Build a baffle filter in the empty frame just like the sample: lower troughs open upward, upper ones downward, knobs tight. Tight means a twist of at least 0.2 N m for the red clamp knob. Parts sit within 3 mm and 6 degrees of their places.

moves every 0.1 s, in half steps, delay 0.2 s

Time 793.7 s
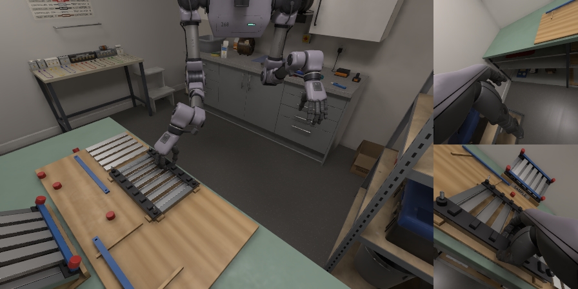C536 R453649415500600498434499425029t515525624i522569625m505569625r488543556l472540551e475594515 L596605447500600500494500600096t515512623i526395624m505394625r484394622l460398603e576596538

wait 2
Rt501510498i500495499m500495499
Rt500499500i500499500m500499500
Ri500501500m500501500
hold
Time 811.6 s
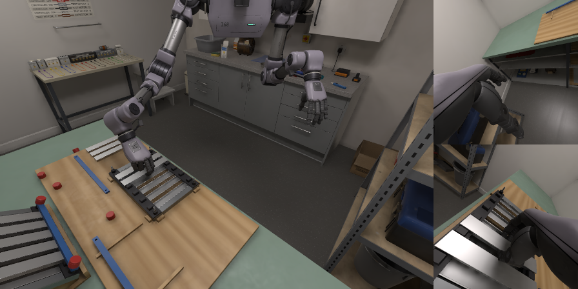C536 R432647405499600499575500434027t514525624i522567625m505567626r488542558l472539553e437579493 L596605447500600500494500600096t515512623i526395624m505394625r484394622l460398603e576596538

Rt500499500i500501500m500501500
Ri500501500m500501500
Rt500497500i500502500m500502500
hold
Rt500496500
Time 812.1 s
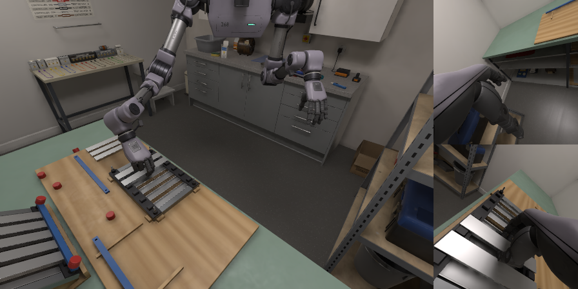C536 R432647405499600499575500434029t514524624i522568625m505568626r488542558l472539553e437579493 L596605447500600500494500600096t515512623i526395624m505394625r484394622l460398603e576596538

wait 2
R500500500t500496501
hold
R500500500
hold
R500500500
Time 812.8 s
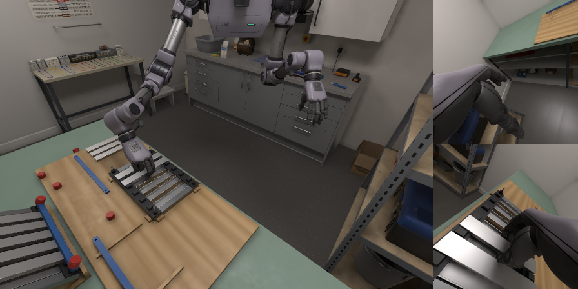C536 R432647405499600499575500434033t514522624i523570625m505570626r488542558l472539553e437579493 L596605447500600500494500600096t515512623i526395624m505394625r484394622l460398603e576596538

R500490500t500497500
R500472500
R490460508t500499500
R472458524t500501500i500501500m500501500r500499502l500499501
R452468544t500503500r500499505l500499504
